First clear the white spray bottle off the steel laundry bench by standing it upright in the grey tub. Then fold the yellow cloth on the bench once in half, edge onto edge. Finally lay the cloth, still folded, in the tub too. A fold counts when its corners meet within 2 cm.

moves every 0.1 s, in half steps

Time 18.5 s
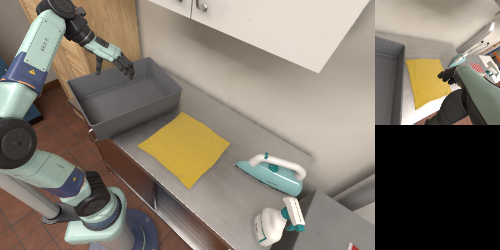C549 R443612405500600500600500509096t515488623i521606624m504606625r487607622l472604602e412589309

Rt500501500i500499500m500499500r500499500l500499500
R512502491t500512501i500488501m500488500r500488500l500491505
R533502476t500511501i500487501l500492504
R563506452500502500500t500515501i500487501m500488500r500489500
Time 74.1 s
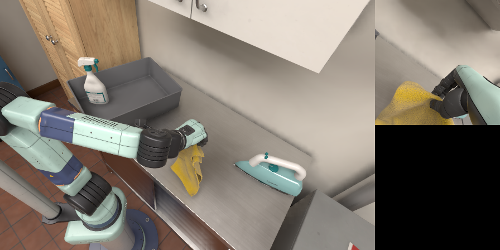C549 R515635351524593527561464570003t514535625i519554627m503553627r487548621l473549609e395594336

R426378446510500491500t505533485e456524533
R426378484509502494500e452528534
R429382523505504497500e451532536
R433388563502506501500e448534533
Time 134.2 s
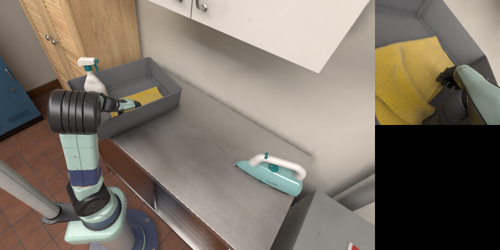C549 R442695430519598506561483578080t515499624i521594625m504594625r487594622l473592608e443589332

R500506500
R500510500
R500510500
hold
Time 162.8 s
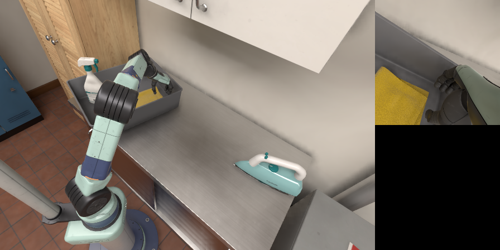C549 R479678460495600497589506546046t515515625i521577626m504577626r488578622l473580609e459599353

R499562506503510493500t500505499i500496499m500498499e506514525
R501558504503508495500t500501500i500499500m500500499
R501552504501506496500
R500544502t500499500i500502500m500501500
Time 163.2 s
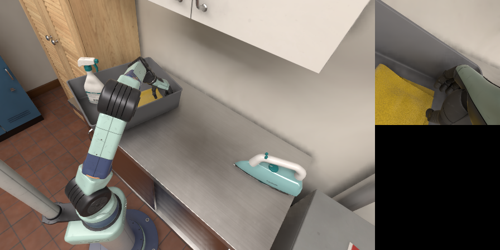C549 R479686461497600499591503542044t515517625i521576626m504577625r488578622l473580609e460601356

R500540500
R500528500
R500516500
hold
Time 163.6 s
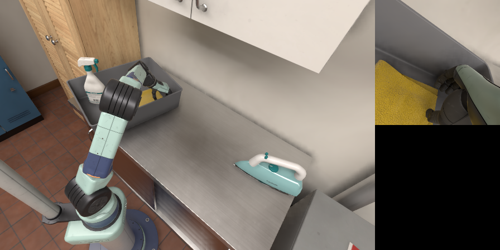C549 R479691461498600499591503541045t515517624i521577625m504577625r488578622l473580609e461602358

hold
hold
R500512500502500501500
R500524498505500503500
R500532498
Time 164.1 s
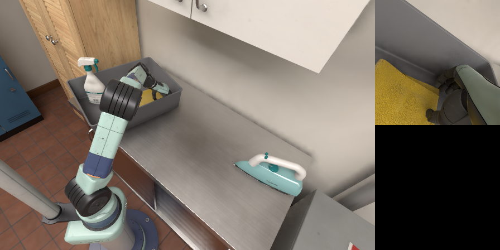C549 R479693461497600500591503541045t515517624i521577625m504577625r488578622l473580609e461602359

R500530498503500503500
R500520500
hold
hold
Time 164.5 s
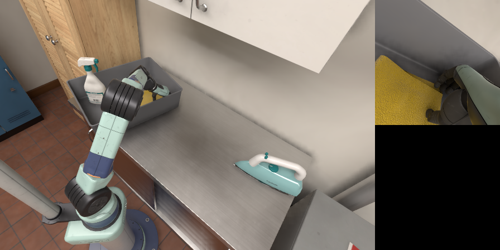C549 R479696461496600501591504541045t515516624i521577625m504577625r488578622l473580609e462603359

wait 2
R500502500
R500504500
R500508500
R500510500
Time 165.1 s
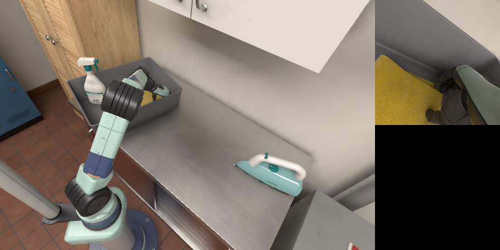C549 R479697461496600501591504541045t515516624i521577625m504577625r488578622l473580609e462603359

hold
R500500500t500501500
Rm500500501
hold
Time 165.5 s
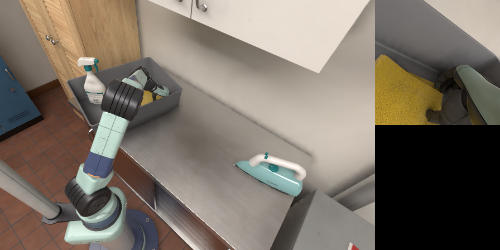C549 R479697461496600501591504541045t515516624i521577625m504577625r488578622l473580609e462603359

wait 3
Rt500502500m500499500r500498500l500498500
R498502499t500505500i500496500m500495500r500495500l500494500
R495502497r500495500
R493502497500500502500t500505500i500496500m500495500r500494500l500494500
R493502497t500504500i500496500m500495500r500494500l500495500
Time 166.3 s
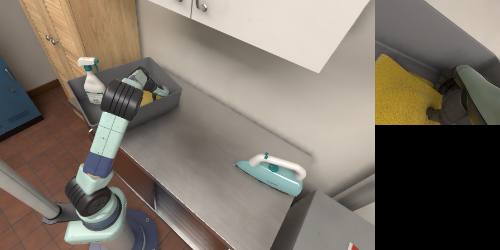C549 R478697460496600501591504541037t515520624i521573625m504572625r488573622l473574609e461603359

R493502497t500504500i500496500m500495500r500494500l500495500
R491502496t500504500i500496500m500495500r500494500l500495500
R491502496t500504500i500496500m500495500r500494500l500495500
R491502496t500504500i500496500m500495500r500494500l500495500
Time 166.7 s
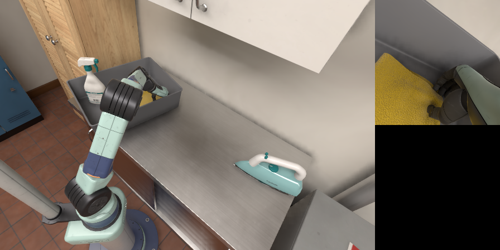C549 R477697460495600501591504541027t515525624i521569625m504566625r488565622l473568609e461602359

R491502496t500504500i500496500m500495500r500494500l500495500
R491500496t500504500i500496500m500495500r500494500l500495500
R491500496t500504500i500496500m500495500r500494500l500495500
R491500496t500504500i500496500m500495500r500494500l500495500
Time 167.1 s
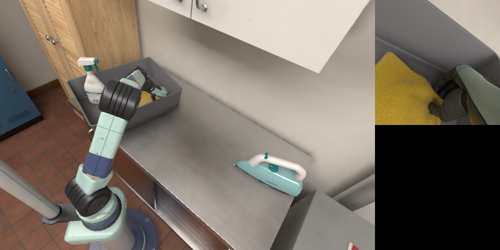C549 R476696459495600501591504541017t515530624i521564625m504560625r488558622l473561609e460602358

R491502496t500504500i500496500m500495500r500494499l500495500
R491502496t500504500i500496500m500495500r500494499l500495500
Rt500504500i500495500m500495500r500494500l500495500
Rt499504500i500495500m500495500l500495500
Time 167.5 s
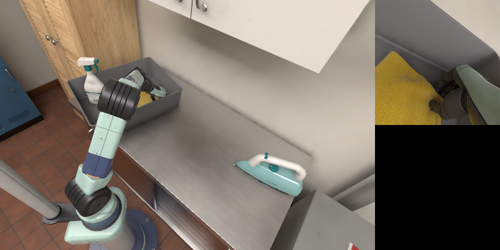C549 R475697459495600501591504541008t516534624i521560625m504555626r488551622l473555609e460601358

Rt499505500i500495500m500494500r500496500l500495500
Rt500506500i500494500m500494499l500495500
Rt500507500i500494500m500493499
Rt500503499i500493499m500498498
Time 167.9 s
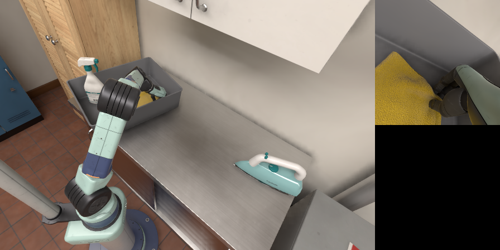C549 R475696459495600501591504541004t515535626i521556627m504553627r488547622l472550609e460601358

Ri500492498
Rt500512497m501495498
Rt502524492i499489496m501491497
Rt503534486i498484493m501489495
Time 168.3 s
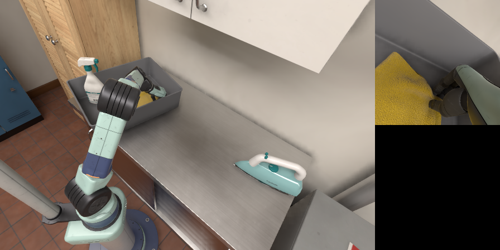C549 R474696458495600501591504541002t515535626i521553626m504552627r488547622l473549609e460601358

Rt504536484i498482492m501488494
hold
Rt504535484
hold
Rm500489494
R502502501t502524490i499492496m499497497r499507501l498506501
R505502503500498500500t500499498i500510500m499509499r499520502l497520502
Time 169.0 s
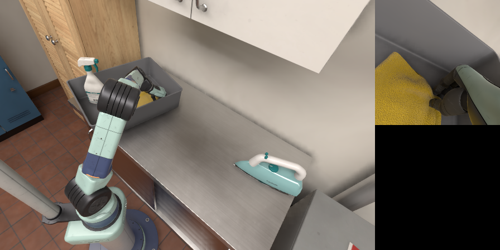C549 R474696458495600501591504541001t515537625i521554626m504552626r488548622l472550609e460601358

R507502504t500480499i500524499m500526499r499528501l499528501
R507502504500496498500t500473499m501525500r500529500l502527499
R507502504t500472499i500520498m501520499r501517498
R507502503t500480498i500510499m501515498
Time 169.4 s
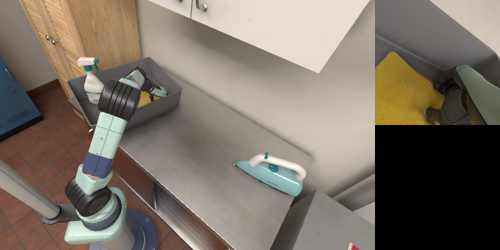C549 R475696459495600501590504543046t515515624i521577625m504577625r487579622l472580610e460602358

R507502503500498500500t500488498i500504500m501511498
R507502503500498500500l500501500
R507500504500496500500t500505501i500496501m500500501r500496500l500496500
R507500504t500520501i500491500m499492501
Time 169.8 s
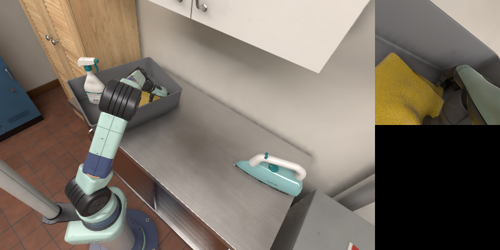C549 R476697459496600500590504544063t515505623i521580625m505587624r488580621l473582609e461602358

R507500504t501532497i500486498m499489500
R505502503502498500500t502530495i500487497m499490499
R505502503502496500500i500489498m500490499r500494500l500495500
R507500503t500504500i500495500m500492500r500491500l500491500
